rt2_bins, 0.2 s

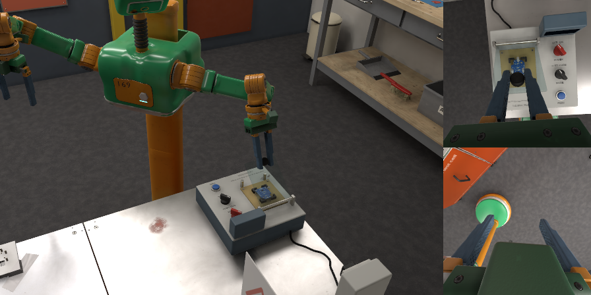R 347 -250 284, 0 0 -100, 0 -100 0, 80. L 263 475 186, 26 27 -93, 71 -70 -1, 24. Camera 1234 626 986, -76 -22 -61, -31 95 4

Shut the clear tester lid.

0 128 128 128 128 128 128 0 124 124 122 128 128 128 187
